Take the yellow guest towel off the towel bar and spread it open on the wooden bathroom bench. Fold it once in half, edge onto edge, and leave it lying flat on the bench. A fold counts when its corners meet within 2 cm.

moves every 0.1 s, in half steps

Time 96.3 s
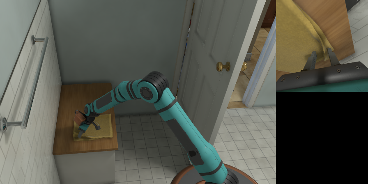C540 R422838536462592494477485404045

hold
hold
R500488498
R500472498
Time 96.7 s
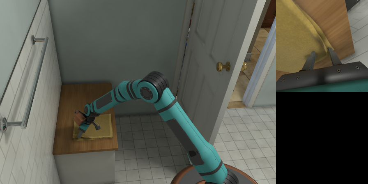C540 R422837536462592494477485404045

R506446500
R516420505500502498500
R537404516499512492500
R562404526497526482500
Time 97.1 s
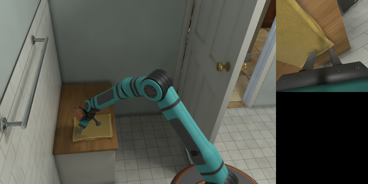C540 R425826537463593495476485404045

R582408533496536474500
R592414536496540470500
R596414538496540470500
R598414540496540470500
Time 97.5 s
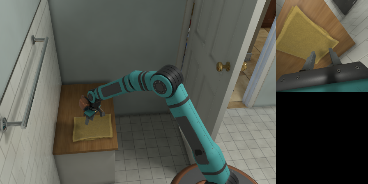C540 R439812543477597499453488412045

R596414538496540470500
R592418536498538472500
R580426531498534474500
R567440524497526480500
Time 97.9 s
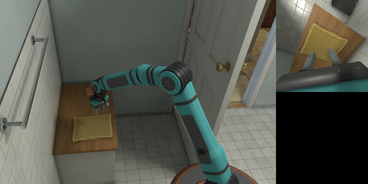C540 R455798550493600500433496426045

R543460515499518486500
R524478506
hold
hold
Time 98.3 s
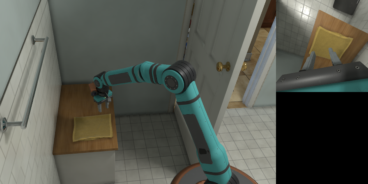C540 R460793552499600500427500431045

hold
hold
hold
hold
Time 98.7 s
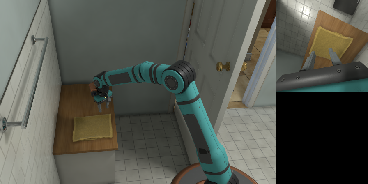C540 R460793552500600500427500431045

hold
R502498500
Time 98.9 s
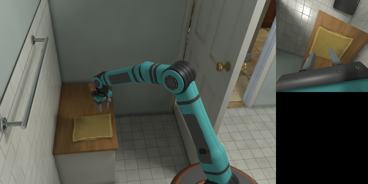C540 R460793552500600500427500431045

hold
hold
hold
hold
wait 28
done
